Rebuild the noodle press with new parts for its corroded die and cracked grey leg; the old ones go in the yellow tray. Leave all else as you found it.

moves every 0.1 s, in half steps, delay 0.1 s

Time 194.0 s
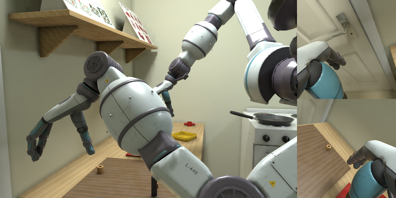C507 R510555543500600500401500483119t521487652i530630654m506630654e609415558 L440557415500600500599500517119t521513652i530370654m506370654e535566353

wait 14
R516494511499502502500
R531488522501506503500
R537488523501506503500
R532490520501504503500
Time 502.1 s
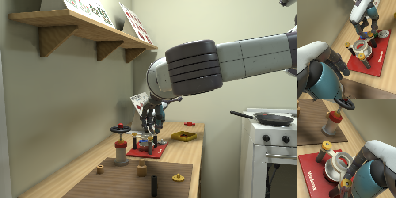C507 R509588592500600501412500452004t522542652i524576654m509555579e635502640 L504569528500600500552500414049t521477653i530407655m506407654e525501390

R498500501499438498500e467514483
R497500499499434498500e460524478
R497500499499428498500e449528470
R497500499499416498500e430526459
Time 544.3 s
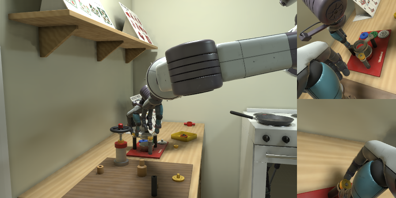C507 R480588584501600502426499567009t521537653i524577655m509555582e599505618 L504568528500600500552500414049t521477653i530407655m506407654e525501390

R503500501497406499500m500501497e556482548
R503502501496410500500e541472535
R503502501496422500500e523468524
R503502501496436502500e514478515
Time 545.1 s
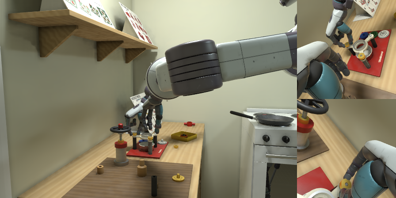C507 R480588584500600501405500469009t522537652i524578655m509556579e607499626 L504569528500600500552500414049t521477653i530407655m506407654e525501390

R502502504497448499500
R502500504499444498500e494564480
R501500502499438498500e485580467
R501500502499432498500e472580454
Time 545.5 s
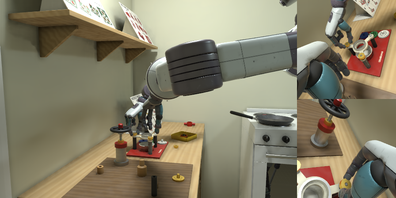C507 R480588584500600501425500434009t522537652i524577655m509556579e606511622 L504569528500600500552500414049t521477653i530407655m506407654e525501390

R501500502499424498500e448566434
R502502504499416498500
R501502502501412497500
R501504502503412496500
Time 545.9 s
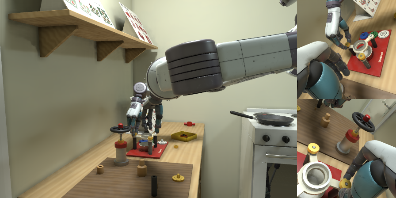C507 R480588584498600500475499403009t522538652i523578655m509556579e592519607 L504568528500600500552500414049t521477653i530407655m506407654e525501390

R501502502503424496500
R501502502503444496500
R501502502503468496500
R501502502503486496500
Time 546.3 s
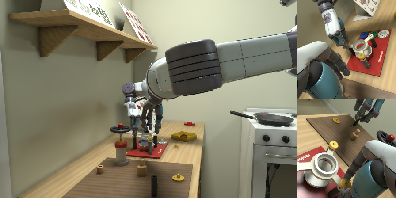C507 R480588584498600499517500401009t522538652i523578655m509556579e577514589 L504569528500600500552500414049t521477653i530407655m506407654e525501391

hold
hold
hold
R501500502
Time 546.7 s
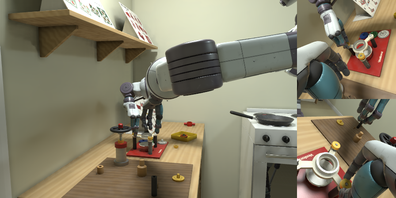C507 R480588584499600500519500402009t521538652i523578655m509556579e576513587 L504568528500600500552500414049t521477653i530407655m506407654e525501391

Rt502513497i503484495
Rt501504499i501495499
Rt500499500i499500500
Ri500501500
Rt500499500
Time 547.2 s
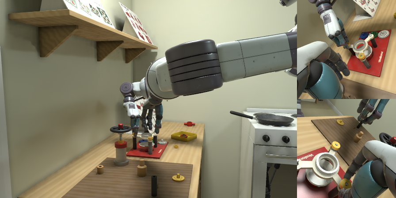C507 R480588584499600500519500402011t521536652i523580655m509556579e576513587 L504568528500600500552500414049t521477653i530407655m506407654e525501390

Rt500499500i500500499
Rt500497500i499502500
Rt500495500i499505499m500499504
Ri499506500m500499508
Rt500498501i500503500m500498509
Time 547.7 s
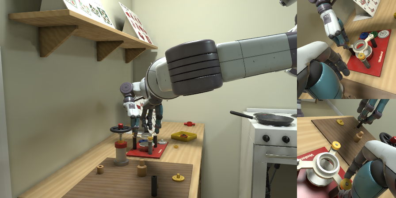C507 R480588584500600500519501402017t521532652i523584655m509555582e576513587 L504569528500600500552500414049t521477653i530407655m506407654e525501391

R500500500500504500500m500500504
R500502500500526500500i500499500m500500503
R500502500500550500500m500500503e567522587
R504502503498574501500m500499504e595528611
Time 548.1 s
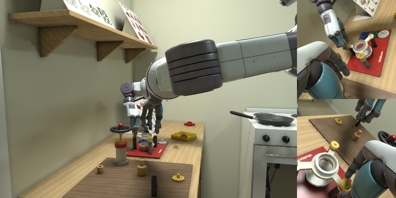C507 R480588584500600501511501401018t521531653i523586655m509554588e579515591 L504569527500600500552500414049t521477653i530407655m506407654e525501390

R504496503499590503500m500500503e607526614
R504498503497590504500t500499500m500501502e605520599
R502498499496584505500
R501500497497578504500
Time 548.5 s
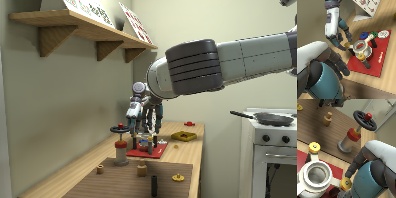C507 R480588584501600502447502415018t521531653i523586655m509554592e602519616 L505568528500600500552500414049t521477653i530407655m506407654e525501390

R499498498497572504500
R500498500497566504500
R503500501499564503500
R500498500500564504500
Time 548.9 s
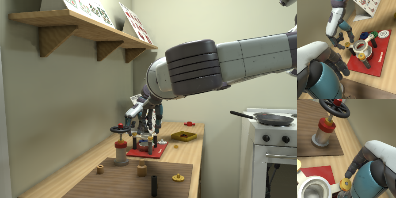C507 R480588584501600500412501452019t521530653i523586655m509554593e611517623 L504569528500600500552500414049t521477653i530407655m506407654e525501390

R499498498500564504500
R500500500501562502500
R500500500501566502500
R499502498501572502500
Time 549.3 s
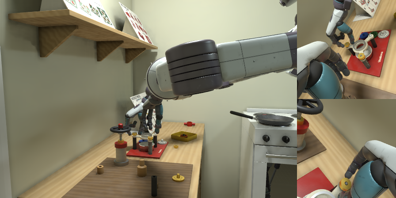C507 R480588584500600500400500497019t520530653i523586655m509554593e613517625 L504569528500600500552500414049t521477653i530407655m506407654e525501390

R500502496502578499500
R499500494502590499500t506501500
R497500490503600501500t509500501e444526448
R495500487503604501500t514499501e430522433
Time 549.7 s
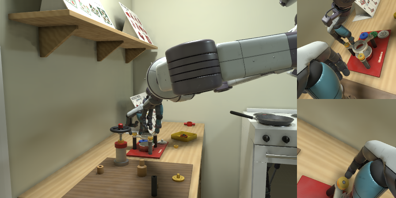C507 R481588586501600499411501546018t512532652i522586655m509554593e609522621 L505569528500600500552500414049t521477653i530407655m506407654e525501391

R494498483503604501500t519497502e420522419
R493502486504606498500t513497501e417522408
R498502496504600498500t499499500e424518408
R500500500504578498500t495500500e441510424
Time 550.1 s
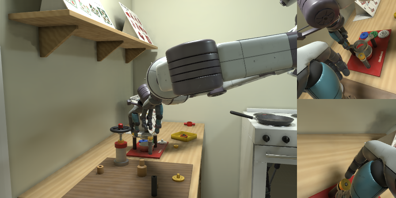C507 R480588584499600499476501597019t526531653i522586655m509554593e592527602 L504569527501600500552500414049t521477653i530407655m506407654e525501390

R503498501504550498500
R503500501503526496500
hold
hold
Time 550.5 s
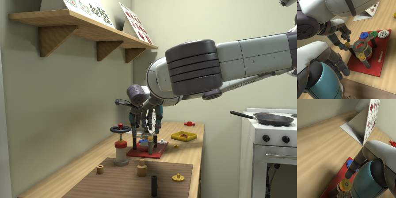C507 R480588584500600499507501600019t522530653i522586655m509554593e587528595 L504569528500600500552500414049t521477653i530407655m506407654e525501391

hold
R500502500
Rt500502500i500498500
Rt500505500i501495500
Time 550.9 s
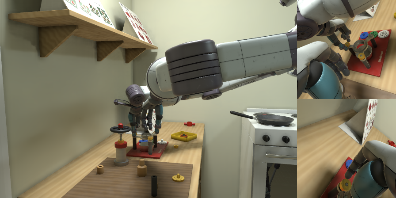C507 R480588584500600500508500600018t522531653i522585655m509554593e586528594 L504569528500600500552500414049t521477653i530407655m506407654e525501390

Rt500505500i501495500
Rt500505500i501495500
Rt500499500i501495500
Ri500495500
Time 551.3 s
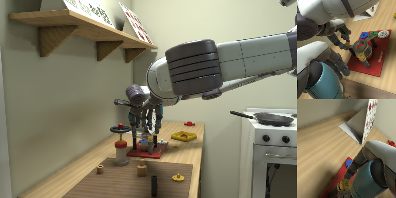C507 R480588584500600500508500600012t522535654i523580655m509554593e586528594 L504568528500600500552500414049t521477653i530407655m506407654e525501390

Rt500504499i500497499
Rt501511498i501493498m500500497
R499500498500496500500t501513497i501492497m500499496
R500500500500478500500m500500496
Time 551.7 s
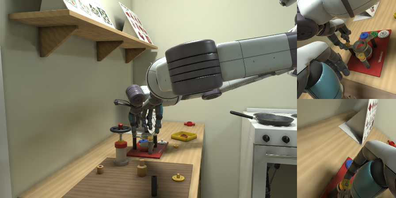C507 R480588584500600500507500600010t521535653i524578655m509554591e586528594 L504569528500600500552500414049t521477653i530407655m506407654e525501390

R500500500500454500500t501512497i501490497m500500496
R501498502500430500500i502489497m500500496e549488565
R501498502498416501500t501513497i502488497m500500496e561482579
R501498502498410501500t501514496i502486496m500500496e568480580
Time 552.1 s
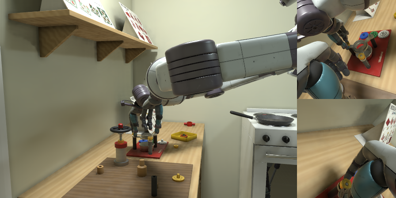C507 R480588584501600501469499595009t522536653i523578654m509554586e592527602 L504568528500600500552500414049t521477653i530407655m506407654e525501390

R501500502498406501500m500500496e570480575
R500498500498406501500m500500496e568478567
R501500502496406502500t498514496e560478557
R501500502496408502500t493514496m500501498e551478548
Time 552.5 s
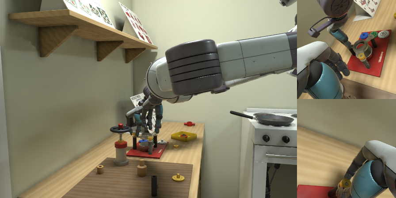C507 R480588583501600501412500548008t529538653i523578655m509554580e607521619 L504569528500600500552500414049t521477653i530407655m506407654e525501390

R505500504496410502500e539466541
R505500509498420501500t489510497m500501499e524464530
R504500516498430501500t493508498e512472519
R502500517497436499500
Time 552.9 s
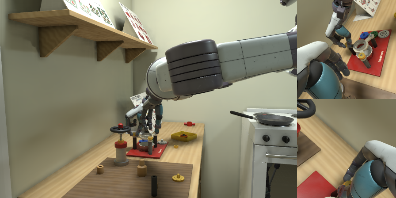C507 R480588582500600502400500497002t527542652i524574654m509555579e611516624 L504568527500600500552500414049t521477653i530407655m506407654e525501390

R500500518498438501500
R497500517498438501500
R497500517498438501500
R497500517500436500500
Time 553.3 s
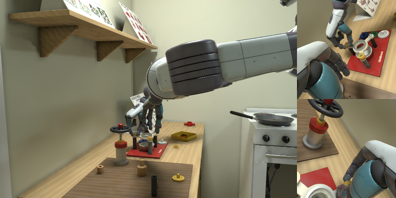C507 R481588582500600501415500448002t529542652i524575654m509556579e610516623 L504568527500600500552500414049t521477653i530407655m506407654e525501390

R495500516500434500500
R493500517499428498500e446524447
R492502515499418498500e425516428
R491502513500412500500e406494413
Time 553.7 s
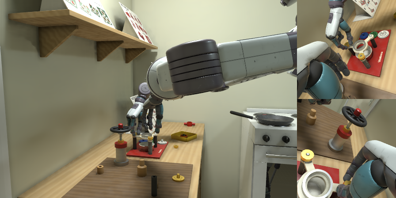C507 R481588583500600500447500415002t530543652i524575654m509556579e604520617 L505568527500600500552500414049t521477653i530407655m506407654e525501391

R490502512502412499500e394474397
R488502508504418498500e389462384
R487502505503436496500e404462392
R487500502503458496500e429468413
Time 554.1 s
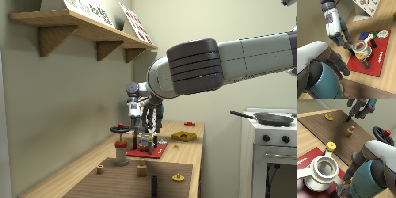C507 R482588584499600499510499400001t530544652i524576654m509556579e581516594 L505568528500600500552500414049t521477653i530407655m506407654e525501391

R489500501502480499500e459480447
Re480488470
hold
hold
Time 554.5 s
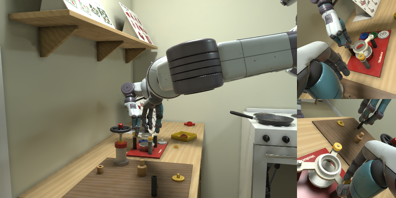C507 R482588584500600499519500402001t530544652i524576654m509556579e577514588 L505568528500600500552500414049t521477653i530407655m506407654e525501391

hold
Rt495505499i501491498
R488498499t498502499i500497499
Rt500499500i500501500
hold
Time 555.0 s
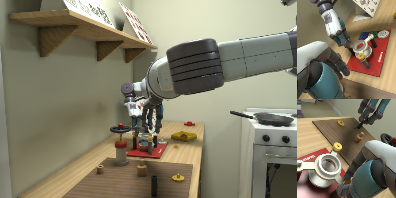C507 R481588584500600500518500402002t531544652i524577654m509556579e577514588 L505568528500600500552500414049t521477653i530407655m506407654e525501391

hold
Rt498499500i500499499
Rt497497500i499501499
Rt494492500i498504499m500499504
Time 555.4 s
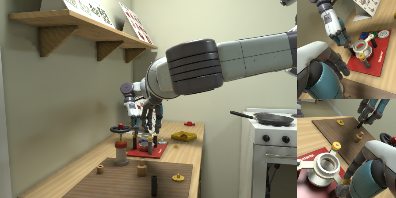C507 R480588584500600500519500402007t532541652i524580654m509556579e576513587 L504568528500600500552500414049t521477653i530407655m506407654e525501390

Rt491490501i498506500m500499508
Rt491491501i498506501m500498509
R500500500502504499500t495496501i499502501m500500508
R500500500500524500500i500499500m500500506
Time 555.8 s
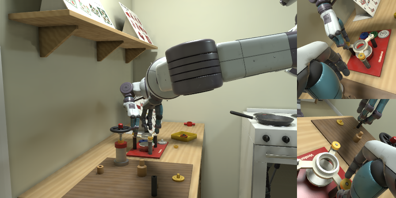C507 R480588584500600500518500402018t523531653i522586654m509554586e576513587 L504569528500600500552500414049t521477653i530407655m506407654e525501390

R500500500500550500500m500500503
R502500504498574501500m500500502
R502498504499586503500e606530614
R504498503497588504500e603520600
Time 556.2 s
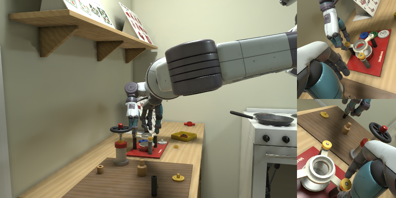C507 R480588584501600502486502401019t522530654i522586655m509554592e587518601 L504569528500600500552500414049t521477653i530407655m506407654e525501390

R504498498497584504500e590510580
R501496497497578504500e575500563
R501500497497572504500e559494550
R500502500497568504500e547490539
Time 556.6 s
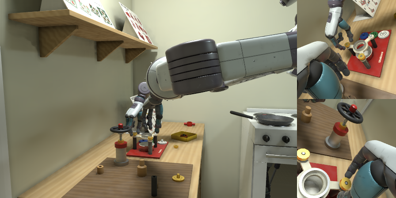C507 R480588584501600502431502427019t522530654i522586655m509554592e605520618 L504568528500600500552500414049t521477653i530407655m506407654e525501390

R500498500498564505500e537496528
R499498498500562504500e527502518
R501500497501562502500
R499498498501564502500
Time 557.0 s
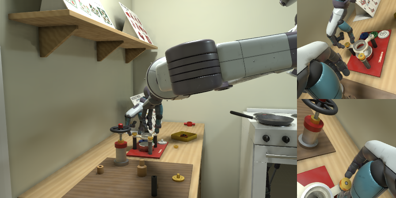C507 R480588584501600500404501473019t522530654i522586655m509554592e613519624 L504569528500600500552500414049t521477653i530407655m506407654e525501390

R500500500501568502500
R500502500501572502500
R500502500503576501500
R499502498503588501500e464520465
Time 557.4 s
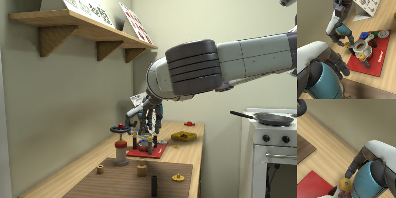C507 R480588584500600499403500522018t521531653i522586655m509554592e612523622 L504569528500600500552500414049t521477653i530407655m506407654e525501390

R499502498503598501500e448520450
R497502499503602501500e434522437
R499502498504604498500e425524424
R499500498504604498500e420520413
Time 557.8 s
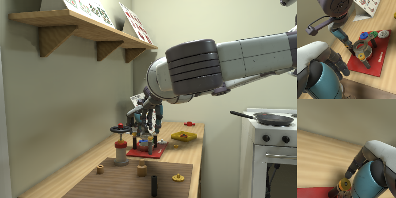C507 R480588584499600498440501580019t521531653i522586655m509554593e600527610 L504569528500600500552500414049t521477653i530407655m506407654e525501390

R498498496504600498500e421514408
R499498498505578497500
R501500497504554495500
R502500499503528496500
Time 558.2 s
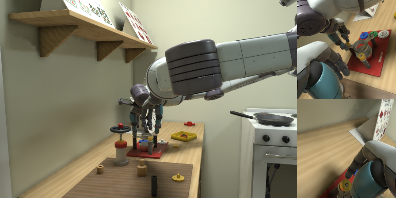C507 R480588584499600499500501600019t521531653i522586655m509554593e588530595 L504569528500600500552500414049t521477653i530407655m506407654e525501391

hold
hold
hold
hold
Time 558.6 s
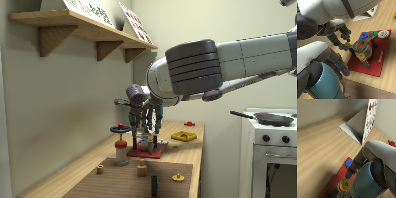C507 R480588584500600500507500600019t521531653i522586655m509554593e587530594 L504568528500600500552500414049t521477653i530407655m506407654e525501391

Rt500502500i500499500
Rt500505500i500496500
Rt500505500
Rt500505500i501496500
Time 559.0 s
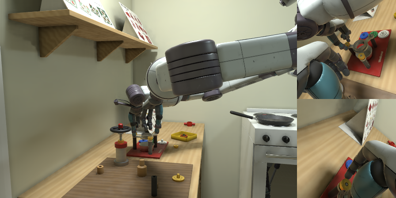C507 R480588584500600500507500600013t522534654i523583655m509554593e587530594 L504569528500600500552500414049t521477653i530407655m506407654e525501390

Rt500500499i501496500
Ri501496500
Rt500499500i500496500
Rt500506499i500497499
